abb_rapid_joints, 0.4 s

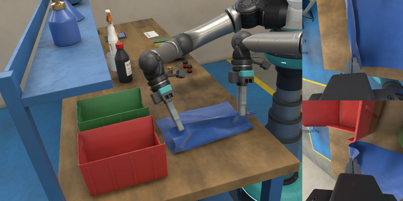R joints 63 48 -47 68 92 -84 51, 527 -244 72, 20 50 -84, -58 -63 -52, 2. L joints 94 -1 -97 100 -107 94 -123, 371 -95 69, 36 13 -92, -64 -69 -35, 2. Torso joints 255. Camera 1175 119 622, -70 -50 -51, -52 85 -12
T_ROB_R: MoveAbsJ [62.7,48.0,-47.0,68.1,92.0,-84.3,51.4], vmax, fine, tool0;
T_ROB_R: g_MoveTo 1.8;
T_ROB_L: MoveAbsJ [93.5,-1.4,-96.6,99.8,-107.2,94.3,-123.5], vmax, fine, tool0;
T_ROB_L: g_MoveTo 2.2;
Set_torso [255.3];

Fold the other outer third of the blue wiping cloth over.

T_ROB_R: MoveAbsJ [54.0,54.4,-43.1,74.8,95.8,-77.1,48.6], vmax, fine, tool0;
T_ROB_R: g_MoveTo 0.2;
T_ROB_L: MoveAbsJ [92.8,-7.3,-100.0,99.3,-110.4,96.1,-118.0], vmax, fine, tool0;
